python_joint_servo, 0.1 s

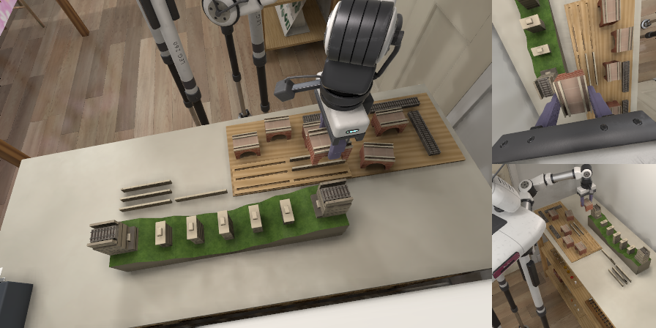R joints -42 110 78 91 69 101 60, 748 -65 230, 0 0 -100, -91 41 0, 50. Torso joints 580. Base. Camera 932 -302 670, -46 16 -87, 52 85 -12
arm.servo_j([-0.728, 1.925, 1.358, 1.589, 1.207, 1.768, 1.053])
arm.gripper.move(0.050)
torso.move(0.580)
base.move(0.000, 0.000, 0.000)

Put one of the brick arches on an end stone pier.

arm.servo_j([-0.580, 1.940, 1.396, 1.465, 1.220, 1.770, 1.035])
arm.gripper.move(0.045)
